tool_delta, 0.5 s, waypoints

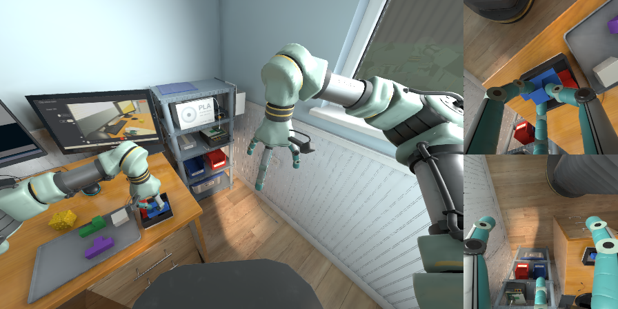R 104 297 328, 0 100 0, -100 0 -6, 142, tips 0 -82 147, 71 41 147, -71 41 147. L -294 515 346, -1 100 1, -86 0 -51, 21, tips 0 16 145, 18 -9 145, -18 -9 145. Base. Camera 612, 0 62 79, 100 0 0

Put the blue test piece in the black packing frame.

R500500500500500500500 L501501510500500500485t500497498i489504495m512503495 B500500500
